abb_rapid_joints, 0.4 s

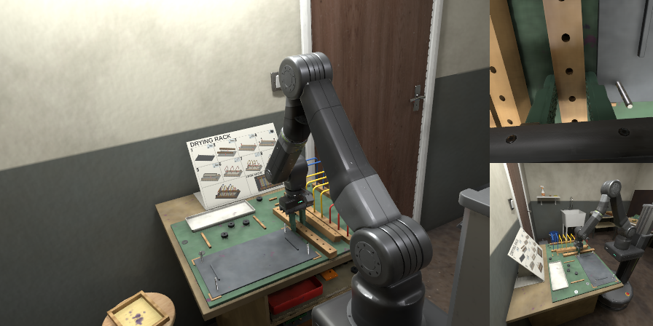R joints -1 47 96 -2 37 0, 519 -62 28, 0 -2 -100, -4 100 -2, 28. Torso joints 459. Base. Camera -362 469 690, 86 -35 -37, -41 -91 -10
MoveAbsJ [-0.9,47.0,96.2,-1.8,36.9,0.1], vmax, fine, tool0;
g_MoveTo 27.7;
Set_torso [458.7];
Set_base [0.0,0.0,0.0];

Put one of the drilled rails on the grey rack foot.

MoveAbsJ [-2.5,40.6,95.4,-1.5,44.2,7.4], vmax, fine, tool0;
g_MoveTo 0.0;
Set_base [0.1,0.0,0.0];
